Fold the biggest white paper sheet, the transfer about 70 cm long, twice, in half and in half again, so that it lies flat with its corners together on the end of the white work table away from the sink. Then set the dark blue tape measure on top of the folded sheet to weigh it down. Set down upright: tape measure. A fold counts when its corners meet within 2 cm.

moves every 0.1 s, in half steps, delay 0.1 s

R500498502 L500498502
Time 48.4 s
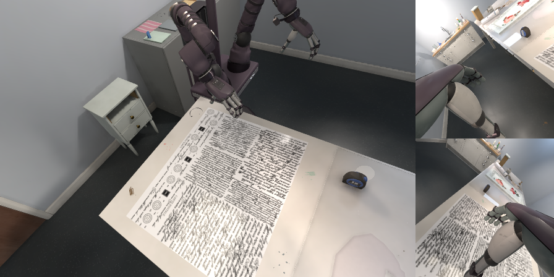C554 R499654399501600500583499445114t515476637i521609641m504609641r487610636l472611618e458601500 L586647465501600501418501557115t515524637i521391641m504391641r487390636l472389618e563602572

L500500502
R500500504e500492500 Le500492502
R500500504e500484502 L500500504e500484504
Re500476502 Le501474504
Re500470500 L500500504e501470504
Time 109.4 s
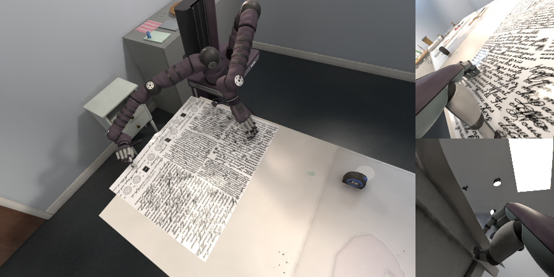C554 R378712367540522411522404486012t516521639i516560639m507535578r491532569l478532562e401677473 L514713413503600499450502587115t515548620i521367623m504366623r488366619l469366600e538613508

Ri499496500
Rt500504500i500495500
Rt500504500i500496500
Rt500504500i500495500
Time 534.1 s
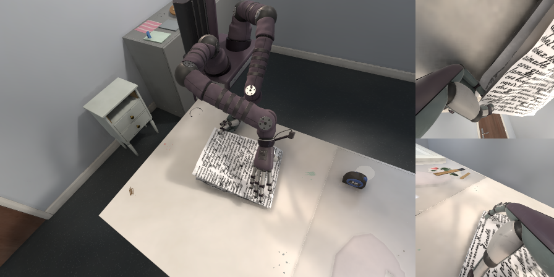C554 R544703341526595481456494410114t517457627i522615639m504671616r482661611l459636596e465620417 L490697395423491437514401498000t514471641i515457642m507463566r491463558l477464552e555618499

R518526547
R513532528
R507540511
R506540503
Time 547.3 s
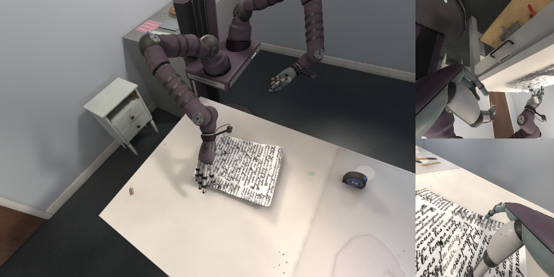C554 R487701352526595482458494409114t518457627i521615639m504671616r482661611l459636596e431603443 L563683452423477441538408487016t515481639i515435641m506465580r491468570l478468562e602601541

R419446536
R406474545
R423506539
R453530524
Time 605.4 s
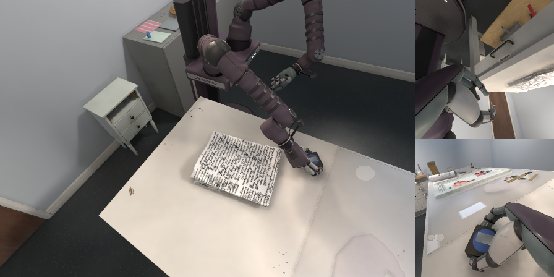C554 R590705355570571507510500401067t515500640i524582640m507582641r491534561l478534555e497606422 L563683452423477441538408487016t515481639i515435641m506465580r491468570l478468562e602601541

R500488504498500518500
R502484502497500522500r500501498
R501484504497500524500r499502499l499501499
R500484502495500526500
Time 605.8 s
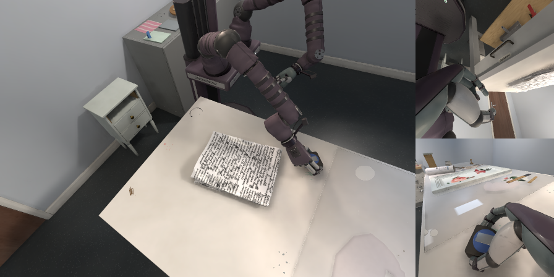C554 R590705355561579507511500401067t515500640i524582640m507582641r491536558l477535553e510599429 L563683452423477441538408487016t515481639i515435641m506465580r491468570l478468562e602601541

R500482502495502528500
R502482502496502530500
R503482504496502532500
R504484502496502534500
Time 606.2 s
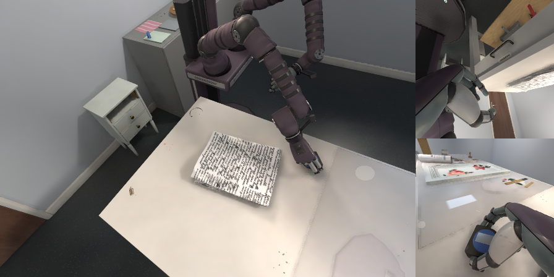C554 R589703355549587505510500400067t515500640i524582640m507582641r490537558l477535552e524596438 L563683452423477441538408487016t515481639i515435641m506465580r491468570l478468562e602601541

R502486502496502534500
R504486502494502532500
R503488504494502532500
R503490504496502530500
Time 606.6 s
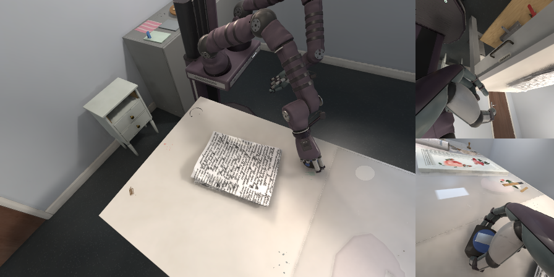C554 R589702355532595502509500400067t515500640i524582640m507582641r490537558l477535552e542599451 L563683452423477441538408487016t515481639i515435641m506465580r491468570l478468562e602601541

R501492504497502528500
R502492502497502524500
R502492502497502522500
R502494502498500518500
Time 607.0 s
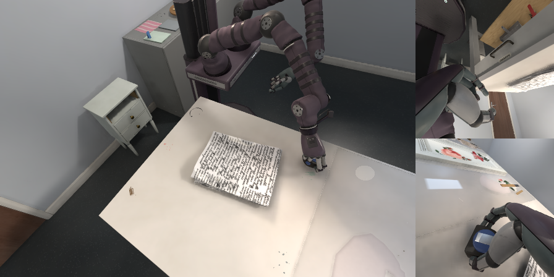C554 R589701355516599500508499400067t515500640i524582640m507582641r490537558l477535552e552606459 L563683452423477441538408487016t515481639i515435641m506465580r491468570l478468562e602601541

R500496504499500512500
R500496504499500506500
hold
hold
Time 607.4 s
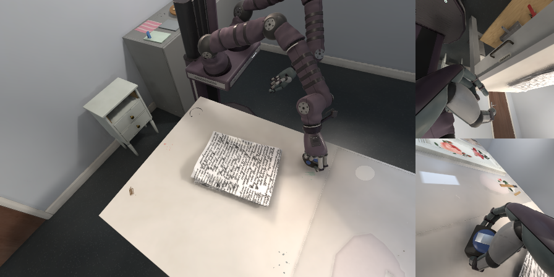C554 R589701355509600500508499400067t515500640i524582640m507582641r490537558l477535552e555609462 L563683452423477441538408487016t515481639i515435641m506465580r491468570l478468562e602601541

hold
R496494503499500506500
R493492505499500510500
R493490509498502514500
R493488509498502516500
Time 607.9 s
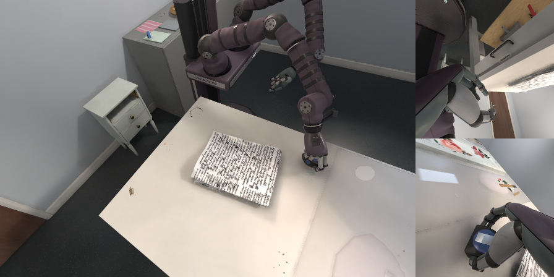C554 R588700356506600499508499400067t515500640i524582640m507582641r490537558l477535552e556610463 L563683452423477441538408487016t515481639i515435641m506465580r491468570l478468562e602601541

R493486509498502516500
R491484509498502518500
R489486509500502518500
R487484508500502520500
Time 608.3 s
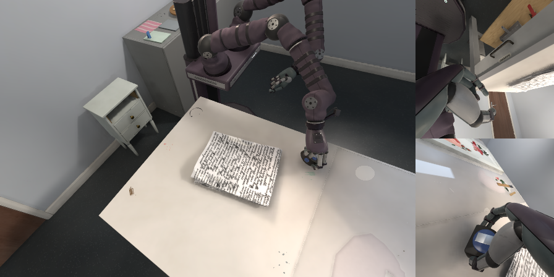C554 R586698357496600499506499400067t516500640i524582640m507582641r490537558l477535552e559613466 L563683452423477441538408487016t515481639i515435641m506465580r491468570l478468562e602601541

R487486508499504522500
R485484510497504524500
R485486510497504524500
R483486510499502524500
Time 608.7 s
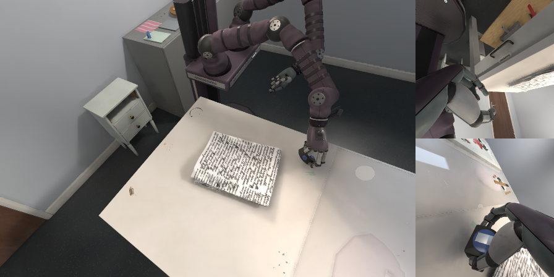C554 R583696358482598498504499400067t516500640i524582640m507582641r490537558l477535552e561616468 L563683452423477441538408487016t515481639i515435641m506465580r491468570l478468562e602601541

R483488510499502524500
R480488512499504526500
R478488511499506526500t499516499m499492497
R476488511501506526500
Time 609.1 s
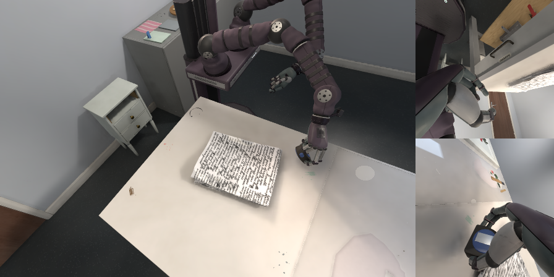C554 R579695360468595498502499400067t516500640i524582640m507582641r490537558l477535552e563620471 L563683452423477441538408487016t515481639i515435641m506465580r491468570l478468562e602601541

R475488509501506526500
R473490509503506529500
R471490508501506528500
R469488508500506530500
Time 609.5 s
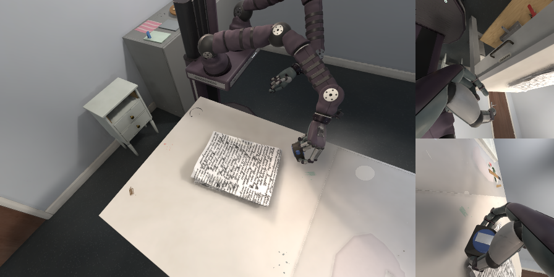C554 R573693361451587500498499400067t515500640i524582640m506582640r490537558l477535552e565625471 L563683452423477441538408487016t515481639i515435641m506465580r491468570l478468562e602601541

R465488508500506530500
R463488508502506531500e503536492
R463492509503506529500
R461494509502506531500
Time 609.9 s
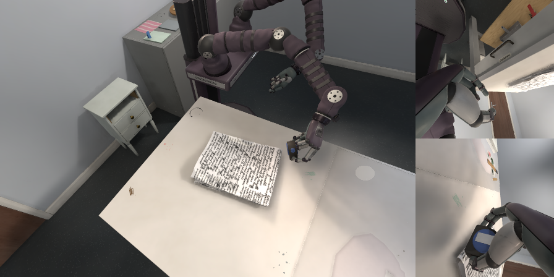C554 R567691362437578503495499400067t515500640i524582640m506582640r490537558l477535552e565629470 L563683452423477441538408487016t515481639i515435641m506465580r491468570l478468562e602601541

R458494511500506530500
R454496511501508528500
R448496510502508520500
R444498509501508512500
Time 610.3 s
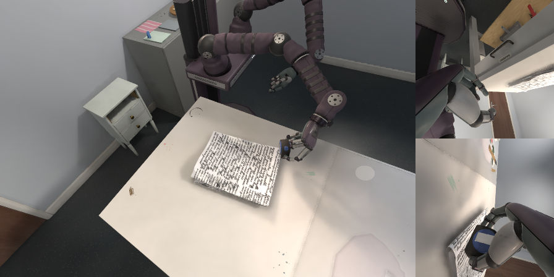C554 R558690364424565506491499400067t515500640i524582640m506582640r490537558l477535552e566635470 L563683452423477441538408487016t515481639i515435641m506465580r491468570l478468562e602601541

R438498509499508506500
R432500510500510502500
R426498509500510500500
R422498511500510500500
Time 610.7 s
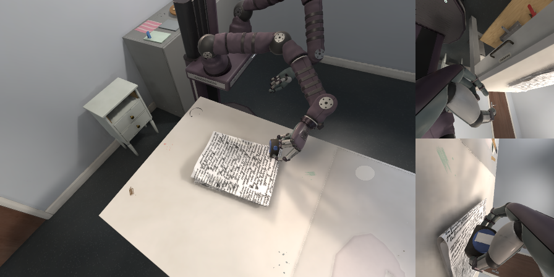C554 R548690365423563510486499401067t515500640i524582640m506582640r490537558l477535552e567634471 L563683452423477441538408487016t515481639i515435641m506465580r491468570l478468562e602601541

R422498511500510500500
R420498510500510500500t498516500i500492500
R418500510500510500500e500500500
R416500510500508500500
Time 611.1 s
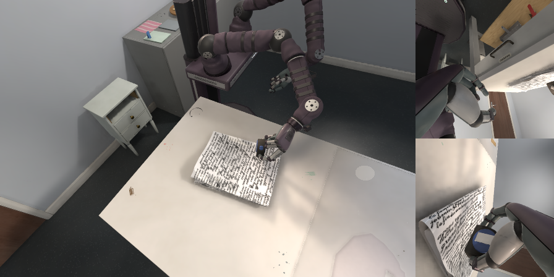C554 R534690367424563515480499402067t515500640i524582641m506582640r490537558l477535552e567632472 L563683452423477441538408487016t515481639i515435641m506465580r491468570l478468562e602601541

R418500510500508502500
R422498511500508502500
R424500513500508500500
R426502513500508500500
